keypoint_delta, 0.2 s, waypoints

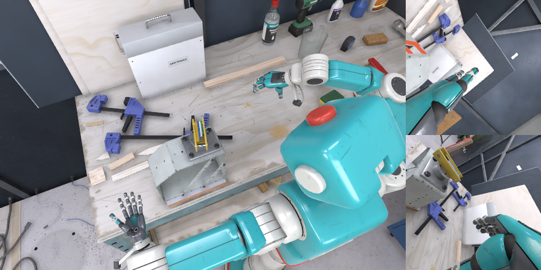R 159 571 508, -5 97 25, -95 -12 28, 63, tips 10 -8 81, 14 69 82, 2 70 83, -9 70 81, -19 69 68. L -244 612 174, -36 -88 32, 23 -41 -88, 32, tips 46 -58 57, 23 -96 62, 4 -103 65, -15 -98 62, -33 -81 54. Camera 2014, -5 84 54, 100 6 0

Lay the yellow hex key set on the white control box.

R514500507502499497503500502t500500499m500500499l500500500 L500500500501499497499503505t500501500i500500499m500499500r500500499l499499499
